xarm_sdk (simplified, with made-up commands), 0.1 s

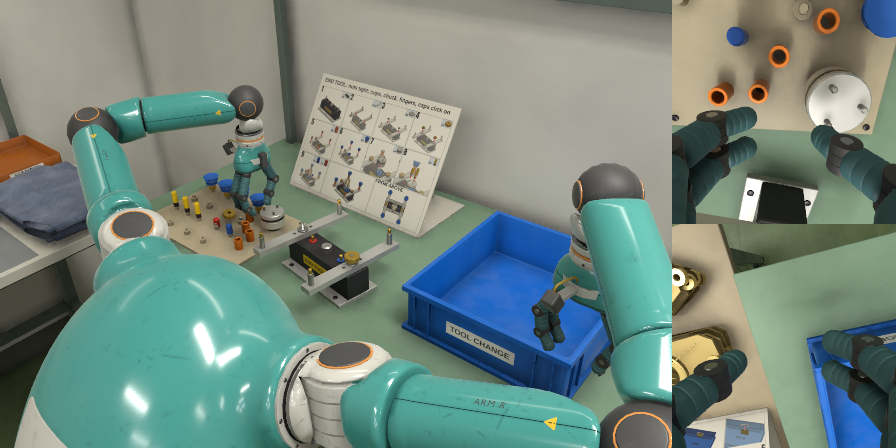R 368 -380 183, 0 0 -100, 15 99 0, 51, tips 0 -34 145, 12 34 147, -12 34 147. L 456 391 89, 0 0 -100, 100 4 0, 37, tips 0 27 146, 12 -26 146, -12 -26 147. Camera -286 -602 774, 60 61 -52, 69 -72 -4
right.set_servo_cartesian([368.1, -379.7, 183.3, -179.8, 0.1, 171.5])
right.set_gripper_position(341)
right.move_thumb(0.0, -34.0, 145.2)
right.move_index(11.5, 33.6, 146.6)
right.move_middle(-11.5, 33.7, 146.5)
left.set_servo_cartesian([456.4, 391.3, 88.9, -179.8, 0.0, 92.2])
left.set_gripper_position(246)
left.move_thumb(0.0, 27.3, 145.8)
left.move_index(11.5, -26.2, 146.5)
left.move_middle(-11.5, -26.4, 146.7)

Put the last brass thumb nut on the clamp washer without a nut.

right.set_servo_cartesian([368.3, -379.7, 183.2, -179.8, 0.1, 171.5])
right.move_thumb(0.0, -34.0, 145.0)
right.move_index(11.5, 33.7, 146.5)
right.move_middle(-11.5, 34.1, 146.4)
left.set_servo_cartesian([458.0, 432.1, 75.9, -179.8, 0.0, 108.7])
left.move_thumb(0.0, 27.2, 145.9)
left.move_index(11.5, -26.4, 146.4)
left.move_middle(-11.5, -26.5, 146.6)
